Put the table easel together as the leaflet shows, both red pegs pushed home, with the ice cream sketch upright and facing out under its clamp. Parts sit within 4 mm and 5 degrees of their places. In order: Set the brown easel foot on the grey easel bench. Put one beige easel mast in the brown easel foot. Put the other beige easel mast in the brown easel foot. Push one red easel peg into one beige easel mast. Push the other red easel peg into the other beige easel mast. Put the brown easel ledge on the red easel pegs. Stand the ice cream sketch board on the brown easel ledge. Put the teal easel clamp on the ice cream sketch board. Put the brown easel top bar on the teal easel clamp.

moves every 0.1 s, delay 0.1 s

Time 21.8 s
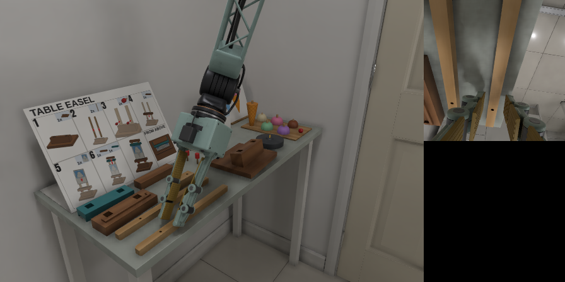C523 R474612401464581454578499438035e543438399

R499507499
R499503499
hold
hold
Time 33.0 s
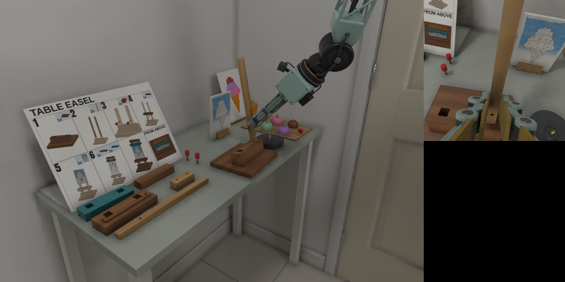C523 R537588496444573539558500582017e599422409

R500506500
hold
hold
R500503500
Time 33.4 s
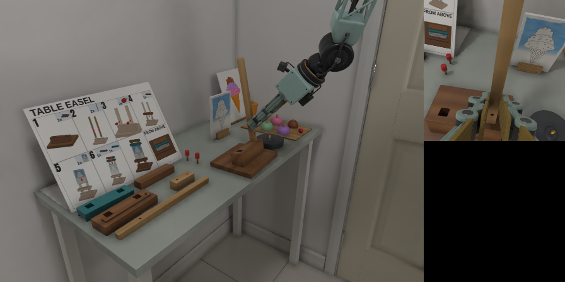C523 R537588496444573540558500582017e599422409

R500501500500500500515
R500501500
hold
R499501500499500499500
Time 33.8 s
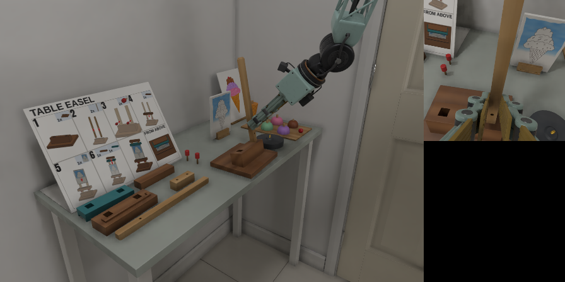C523 R537588496444573540558500582025e599422409

hold
hold
hold
hold
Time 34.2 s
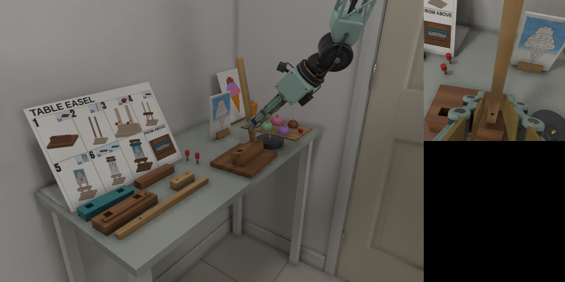C523 R537588496445574539558500582032e599422409

R502497499
R505494497
R508490495
R510488493
R511483489
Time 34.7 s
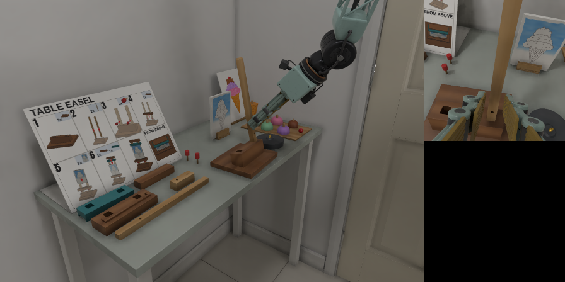C523 R539586495445574539558500582032e600420407

R510480486498502500500
R500485481493506499500
R488493477489509498500
R480500477488510498500
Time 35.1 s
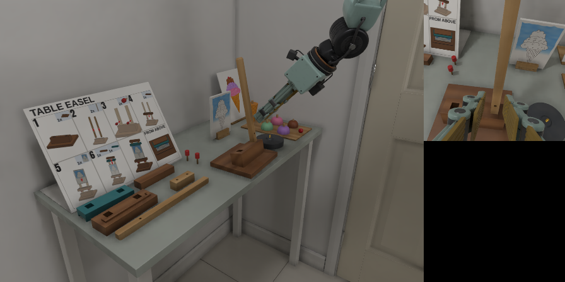C523 R541578488447576538563505578032e601412396

R479503479488510498500
R480504482488509498500
R482504483489508498500
R483504484490508498500
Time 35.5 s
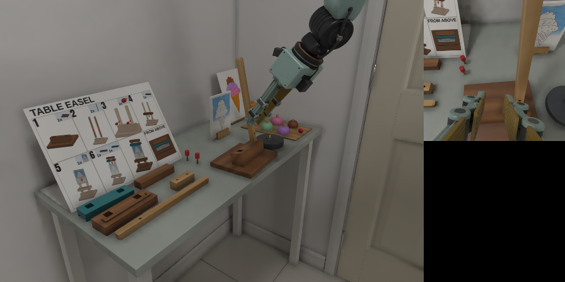C523 R533579479454583532574515566032e594411390

R483505485491508499500
R484505485491508499500
R484504485491508499503
R483503486491508499503
